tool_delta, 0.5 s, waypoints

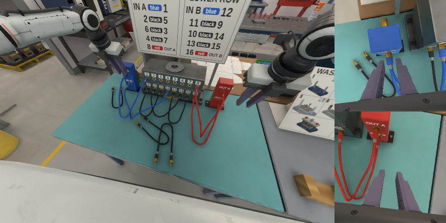R 297 317 292, 8 96 28, 96 0 -28, 25. L -244 346 546, 9 95 30, 96 0 -29, 25. Base. Head 10 52. Camera 1365, 0 79 62, 100 0 0

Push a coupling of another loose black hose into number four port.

R500500500 L449537453492499525500 E500500
